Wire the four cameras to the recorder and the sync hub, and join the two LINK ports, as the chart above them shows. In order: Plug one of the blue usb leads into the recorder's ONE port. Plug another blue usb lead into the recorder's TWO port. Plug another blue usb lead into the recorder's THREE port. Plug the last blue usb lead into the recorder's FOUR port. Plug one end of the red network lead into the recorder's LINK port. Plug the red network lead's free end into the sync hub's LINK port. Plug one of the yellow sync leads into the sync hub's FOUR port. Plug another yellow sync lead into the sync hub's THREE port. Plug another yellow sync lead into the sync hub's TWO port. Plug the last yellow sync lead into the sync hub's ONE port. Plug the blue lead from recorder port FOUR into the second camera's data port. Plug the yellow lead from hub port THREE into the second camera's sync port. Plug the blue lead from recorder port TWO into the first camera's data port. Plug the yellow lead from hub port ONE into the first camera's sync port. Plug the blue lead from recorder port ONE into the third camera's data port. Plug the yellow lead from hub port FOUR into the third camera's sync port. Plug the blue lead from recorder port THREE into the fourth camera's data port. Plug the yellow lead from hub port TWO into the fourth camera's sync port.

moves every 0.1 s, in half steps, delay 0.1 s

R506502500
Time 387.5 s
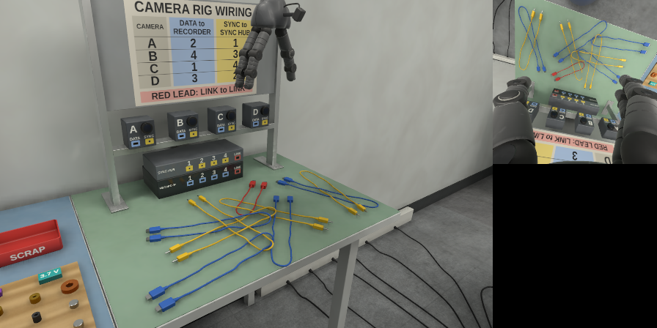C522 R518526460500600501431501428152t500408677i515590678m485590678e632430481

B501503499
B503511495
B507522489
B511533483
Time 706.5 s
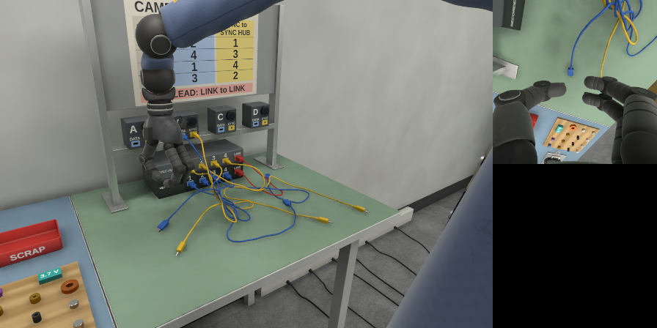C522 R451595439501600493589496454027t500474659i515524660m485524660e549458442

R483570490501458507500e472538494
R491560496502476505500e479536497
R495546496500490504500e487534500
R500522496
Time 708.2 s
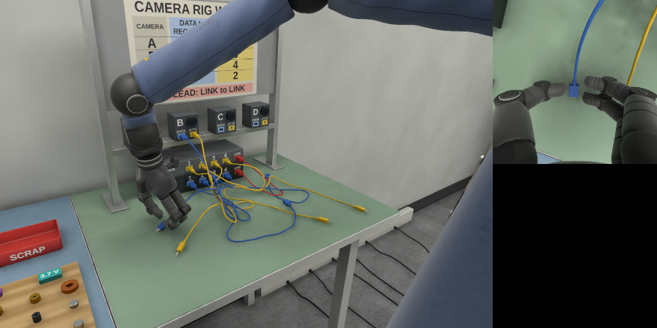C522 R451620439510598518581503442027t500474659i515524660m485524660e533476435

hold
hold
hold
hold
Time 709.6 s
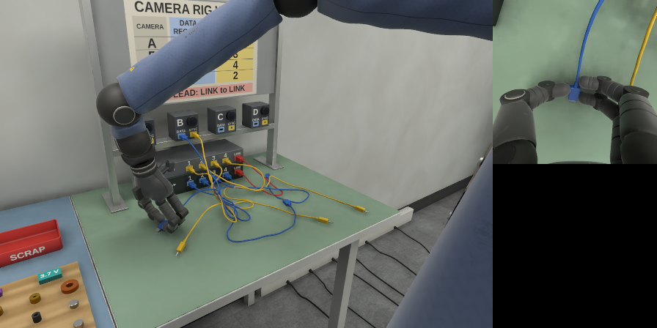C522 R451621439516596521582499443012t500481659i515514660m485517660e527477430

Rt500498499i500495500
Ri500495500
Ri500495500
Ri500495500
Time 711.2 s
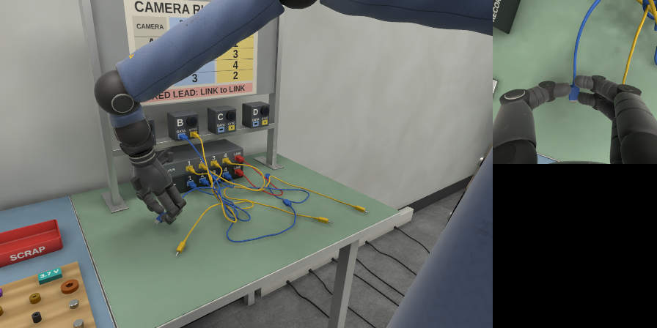C522 R451613440516596521582499443007t500482659i515508661m485515660e529472430

R499498497t500518489m500486493
hold
R502494496500502500500
R504476491497512501500
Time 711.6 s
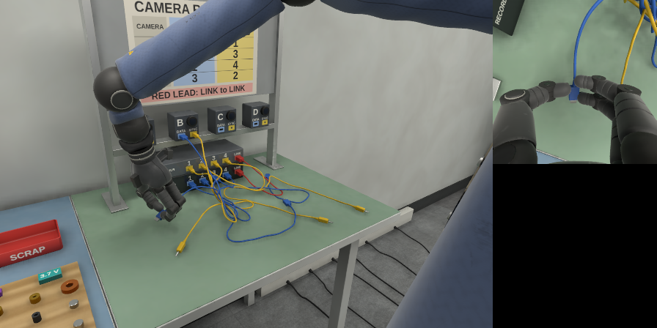C522 R451613440516596521582499443007t500482659i515508661m485515660e529472430

R506456487496524500500
R508444488495542502500
R505440489492558503500e517490512
R501438494489568504500e515478507
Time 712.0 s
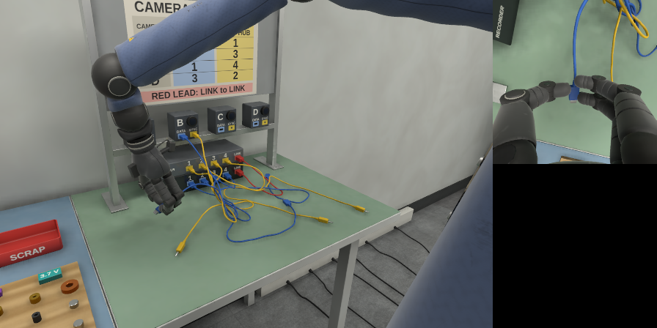C522 R452605438518597516571498429007t500482659i515508661m485515660e531469432

R496438498490576507500e519478511
R495440502490580507500e529482518
R491444505491580509500e536496527
R486446511493578510500e544504533
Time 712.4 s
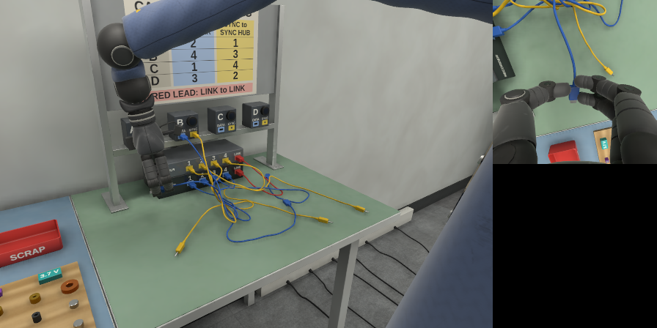C522 R451591437516599497516495401007t500482659i515508661m485515660e540463437

R484450517495578511500e543498531
R479452521497578512500e544498529
R476452524499578513500e545508532
R469458530499576513500e537524530
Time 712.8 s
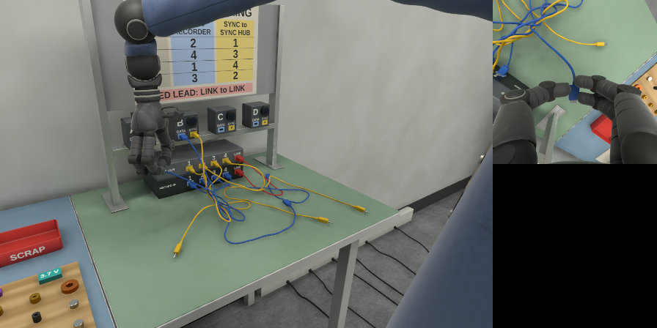C522 R447581441503599489459491409007t500482659i515508661m485515660e550462444

R466464535501572512500e527524523
R466476540502560510500e514520513
R466484540503548508500e498518504
R469492539503528503500e483520494
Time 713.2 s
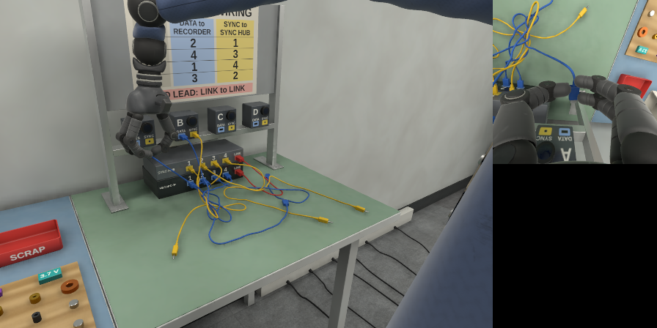C522 R439575450490599491422487439007t500482659i515508661m485515660e554466447

R471496535e471516487
R482498520
R493498506502500501500
hold
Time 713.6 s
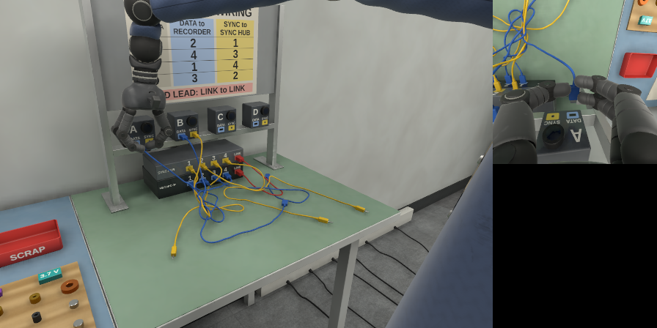C522 R434574457489599493417487446007t500482659i515508661m485515660e551467445

hold
hold
hold
hold
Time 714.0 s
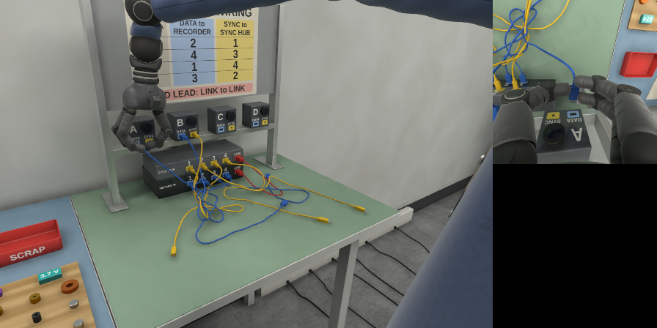C522 R435574457488599493417487446007t500482659i515508661m485515660e551467445

hold
hold
R492494507499498502500
R485492518497498503500
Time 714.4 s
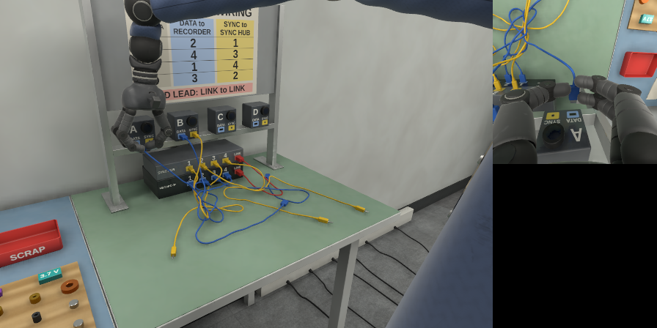C522 R434574457488599493417487446007t500482659i515508661m485515660e551467445

R485494519
R486498516
R489500510
R492500507
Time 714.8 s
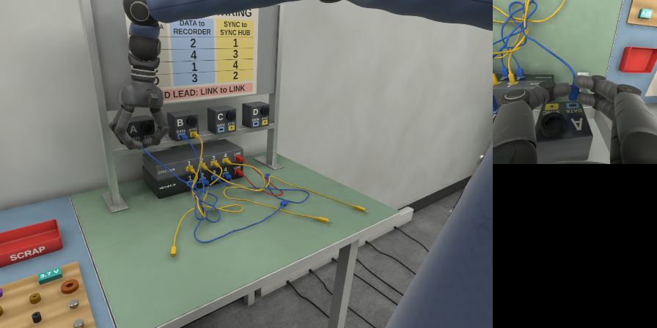C522 R431574462487599491418485445007t500482659i515508661m485515660e547468444

R495500506
R496502505
R495500502
R495498502
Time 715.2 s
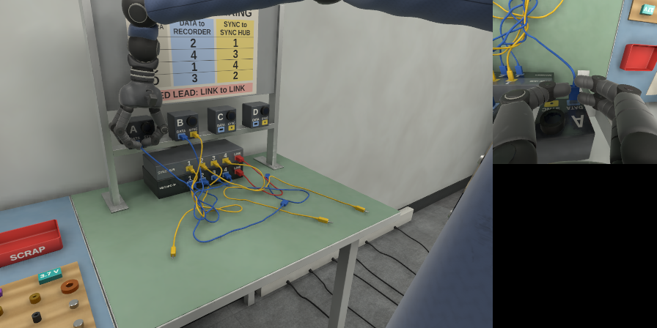C522 R430575463487599492418485445007t500482659i515508662m485515660e546469443

R494498504
R494498504
R497498503
hold
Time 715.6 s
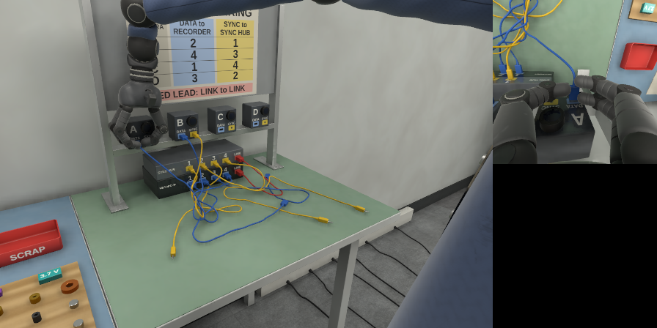C522 R430575464487599492418485445007t500482659i515508662m485515660e545469442

hold
R494498504
R492498507
R491498509
R492498507
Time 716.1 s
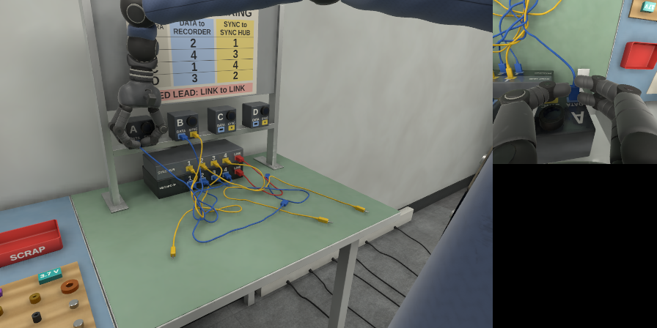C522 R429575465487599491418485445007t500482659i515508662m485515660e544470442

R494496508
hold
hold
hold
R497496501
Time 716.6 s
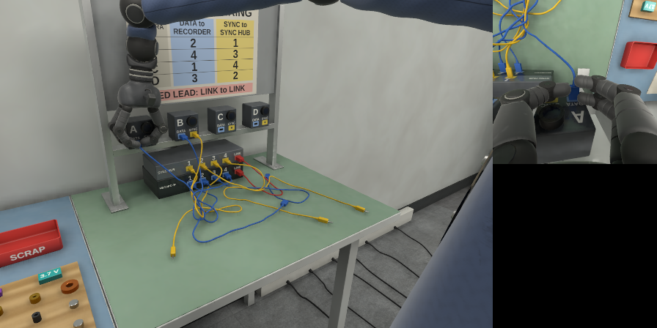C522 R429575465487599492418485445007t500482659i515508662m485515660e544470441

R502496496
R502496495
hold
hold
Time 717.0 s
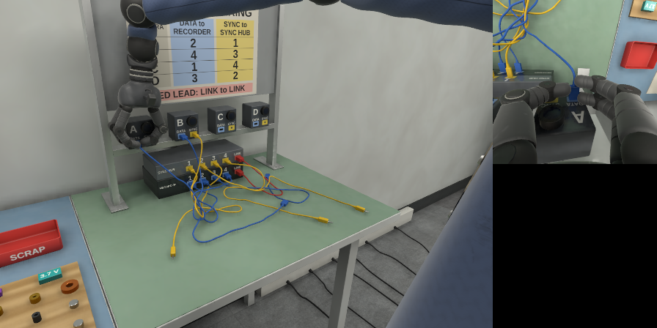C522 R429575465487599492418485445007t500482659i515508662m485515660e545470442

Rt500516491i500487491m500488494
Rt500507496i500498495m500496497
Rt500496500i500511498m500505499
Rt500492499i500511498m500508500
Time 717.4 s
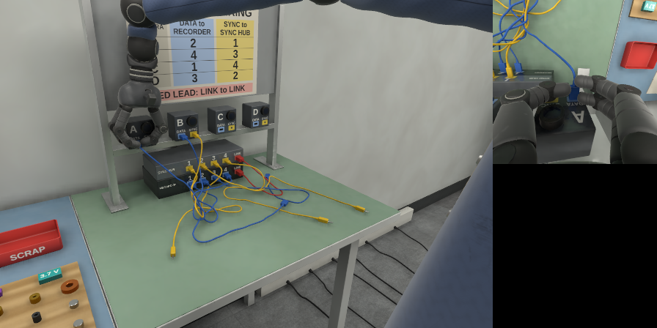C522 R429575465487599492418485445008t500482659i515510661m485516660e545469442

Rt500491500i500515500m500509501
Ri500509501m500506501
Rt500498500m500502501
Ri500501500
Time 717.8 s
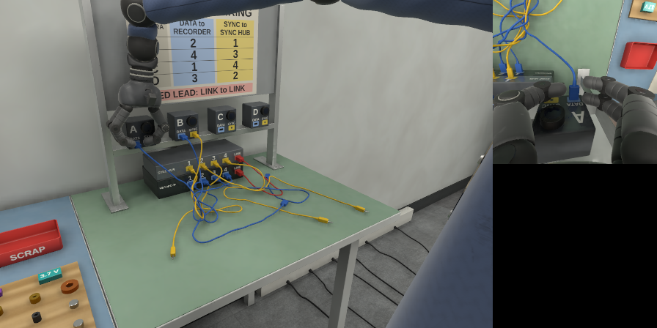C522 R429574464487599492418485445028t500474659i515524660m485524660e545469442

R499498497t500501500
hold
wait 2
R511490481t500501499i500499499m500498499
R521480463500496500500t500504498i500497499m500496498
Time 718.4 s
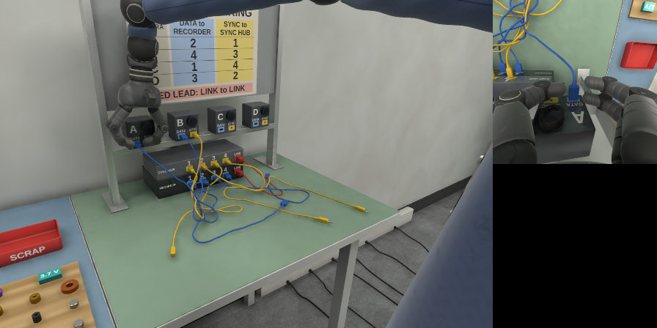C522 R429574464487599492418485445027t500475659i515524660m485524660e546469443

R532476449500484500500t500501499i500499499m500498499e527478512
R537478442501472498500t500504499i500497499m500497499e525470507
R539480434503454497500t500500501i500499501m500500501
R542484431503436497500t500501500i500499500m500499500
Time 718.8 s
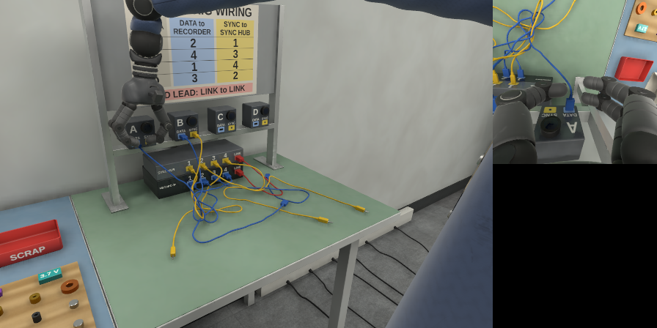C522 R436570453489599491427486433021t500478657i515522659m485521659e553462445

R541488429503426497500t500499501i500501501m500501501
R541492429503420499500
R540496432504416500500e502456486
R538502436504416500500e497460483
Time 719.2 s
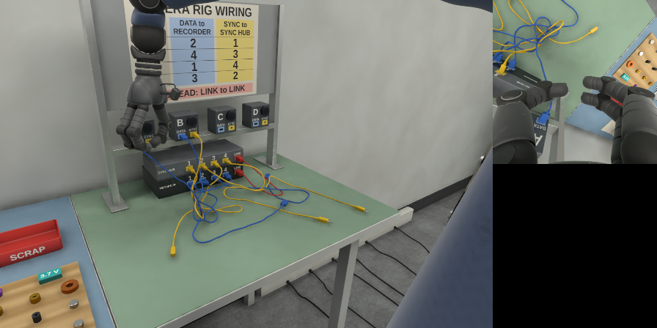C522 R446568439495599490474489404022t500477658i515522660m485522660e557452444

R534506436504416500500e495464482
R534514441502418501500e494470484
R532520444502418501500
R529526447503416503500
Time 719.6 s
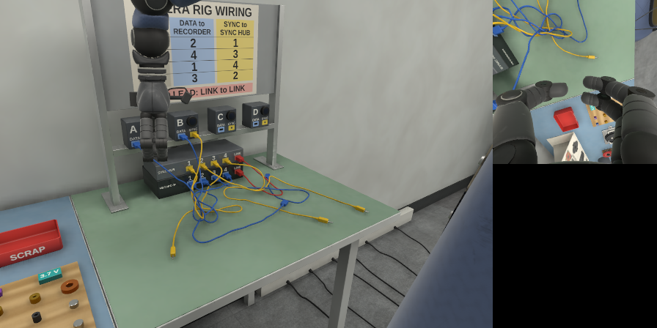C522 R453571426500600492536492407022t500477658i515522660m485522660e556444441

R525536450502416505500
R523544454500416504500e482492485
R518554460500418504500e476498485
R516562465500418504500e474506486
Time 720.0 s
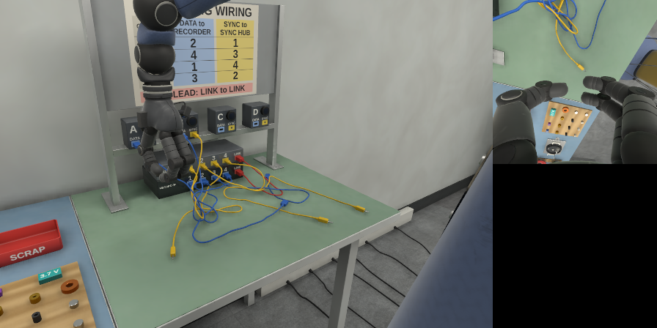C522 R459580416501600493584495447022t500477658i515522660m485522660e553441437

R512570473500420504500
R509574480499426506500
R505574485498436505500
R504570491498448504500e477548507
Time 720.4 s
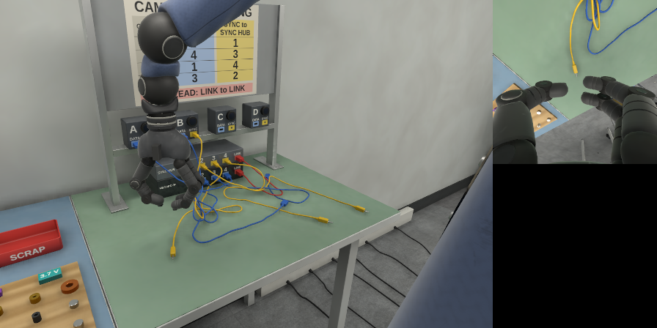C522 R461594411502600494600498496022t500477658i515522660m485522660e548444435

R503562493499466502500e487562518
R501554494499484502500e490560517
R500532496
R499508497502498501500
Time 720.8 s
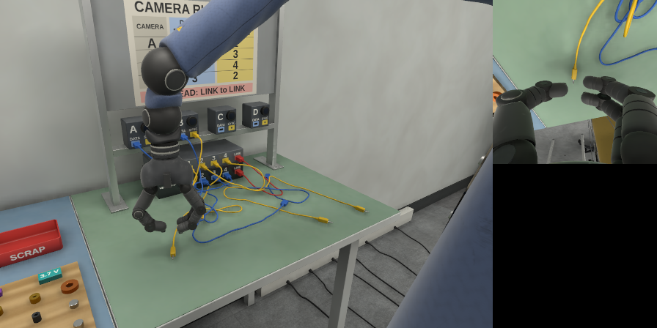C522 R462608410502600493597500523022t500477658i515522660m485522660e545454437

hold
hold
hold
hold
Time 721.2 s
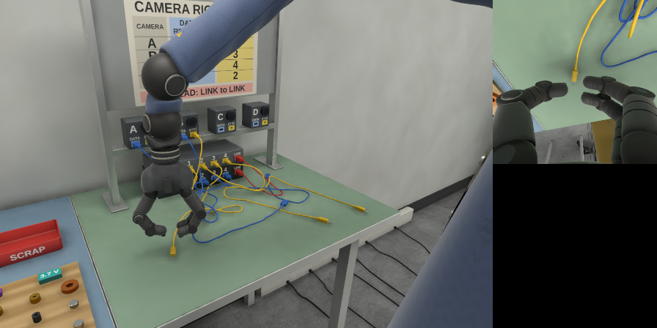C522 R462609410502600493597500524022t500477658i515522660m485522660e544455437

hold
R498520505500506500500
R496540514500508500500e502558521
R498552514500506500500e504574526
R500550509500504500500e502568521
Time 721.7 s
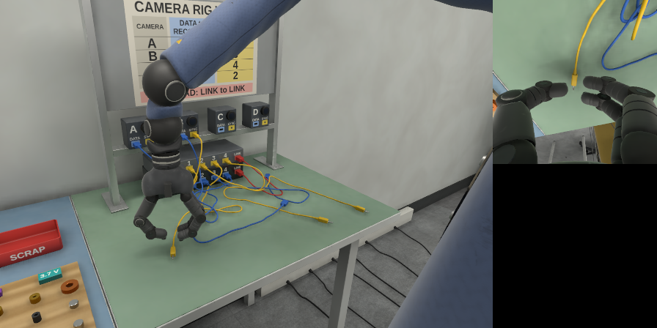C522 R461614412502600493598500521022t500477658i515522660m485522660e544460439

R499540502e494546508
R499528497502502501500
R499512497
hold
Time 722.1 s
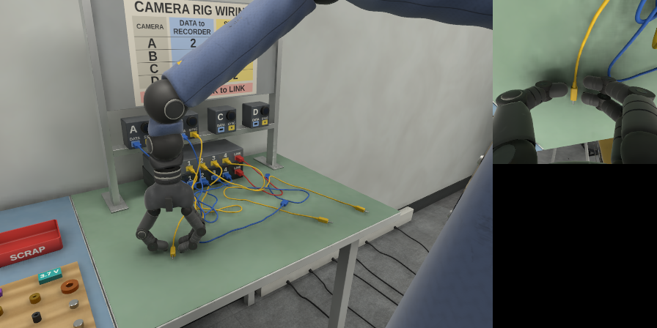C522 R461623413502600493598500519022t500477658i515522660m485522660e544470442

Ri500500501
hold
hold
Ri500501502
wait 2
R500500496t500505500i500496501m500495500
R501498494
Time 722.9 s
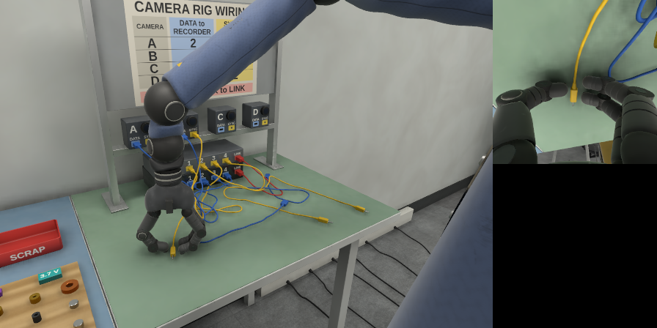C522 R461623413501600493598500519022t500477658i515521660m485522660e544470442

Ri500496500m500495500
Rt500503500i500495500m500495500
Rt500503500m500495500
Rt500503500i500496500m500495500
